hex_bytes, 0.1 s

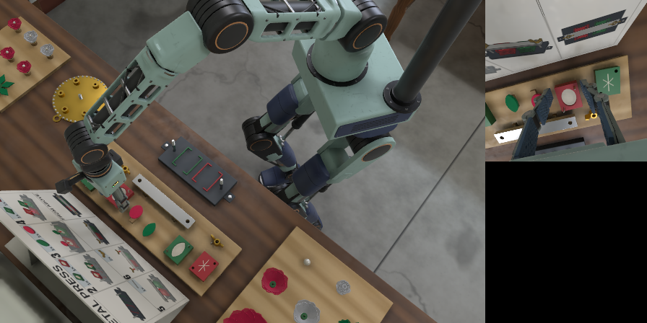R -246 1113 439, 0 100 0, -77 0 64, 59. Base. Camera 1909, 6 90 44, 100 -6 0

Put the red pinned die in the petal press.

7FC7F680980080080092A800800800
